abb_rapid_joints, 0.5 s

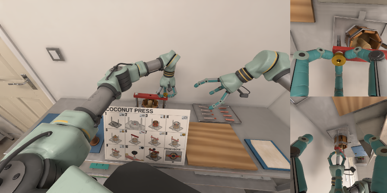R joints 90 23 -74 61 -101 99 38, 629 -65 284, 0 56 -83, -86 42 28, 130, tips 0 -73 147, 63 36 147, -63 36 147. L joints 88 18 -81 57 -136 118 143, 639 151 194, 0 0 -100, -80 59 0, 29, tips 0 24 133, 19 -11 133, -19 -10 133. Torso joints 443. Base. Head 26 40. Camera 105 37 638, 68 33 -65, 44 -90 0
T_ROB_R: MoveAbsJ [89.6,23.3,-74.3,60.9,-101.4,98.8,37.8], vmax, fine, tool0;
T_ROB_R: g_MoveTo 129.6;
T_ROB_R: Set_thumb [0.0,-73.0,146.7];
T_ROB_R: Set_index [62.7,36.3,147.1];
T_ROB_R: Set_middle [-63.3,36.3,146.9];
T_ROB_L: MoveAbsJ [87.7,18.1,-80.8,57.4,-136.3,117.5,142.8], vmax, fine, tool0;
T_ROB_L: g_MoveTo 28.6;
T_ROB_L: Set_thumb [0.0,23.7,132.9];
T_ROB_L: Set_index [18.8,-11.3,132.8];
T_ROB_L: Set_middle [-18.7,-10.1,133.3];
Set_torso [442.8];
Set_base [0.0,0.0,0.0];
Set_head [25.8,40.1];

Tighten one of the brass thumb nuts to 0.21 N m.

T_ROB_R: MoveAbsJ [89.6,23.4,-74.3,61.2,-101.4,98.7,38.0], vmax, fine, tool0;
T_ROB_R: g_MoveTo 129.3;
T_ROB_R: Set_thumb [0.0,-73.3,146.0];
T_ROB_R: Set_index [62.5,36.5,146.7];
T_ROB_R: Set_middle [-62.7,36.6,146.8];
T_ROB_L: MoveAbsJ [91.8,18.5,-90.5,57.9,-124.4,110.4,75.5], vmax, fine, tool0;
T_ROB_L: g_MoveTo 10.8;
T_ROB_L: Set_thumb [0.0,15.1,128.6];
T_ROB_L: Set_index [8.8,-4.4,125.7];
T_ROB_L: Set_middle [-7.5,-4.0,125.9];
Set_base [-0.1,0.1,0.0];
